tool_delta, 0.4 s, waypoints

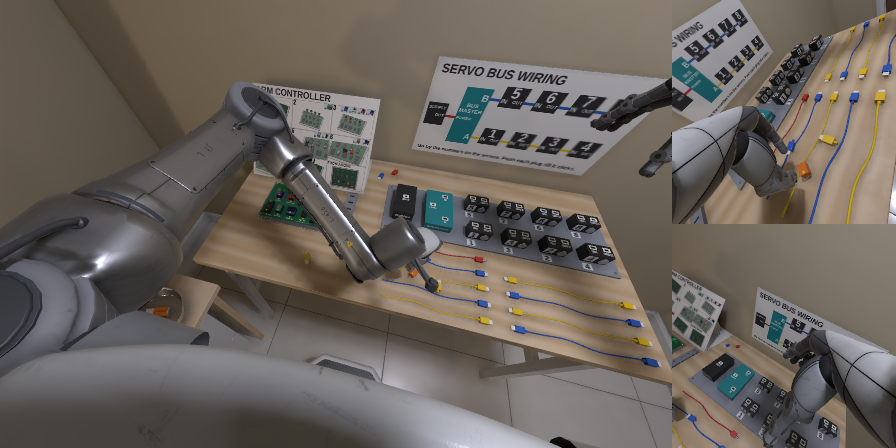R 483 257 349, -30 95 2, 8 0 100, 104, tips 9 -10 133, 25 112 135, 6 113 135, -11 113 131. L 210 577 286, 2 100 2, -77 3 -63, 16, tips 15 -28 134, 16 -73 135, 7 -47 80, -11 -44 71. Base. Head 14 54. Camera 646, 0 82 58, 100 0 0

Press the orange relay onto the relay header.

R500500500m500500500 L503501512500500500501t501500500i500500500m500501500r500500500 B500500500 E500500
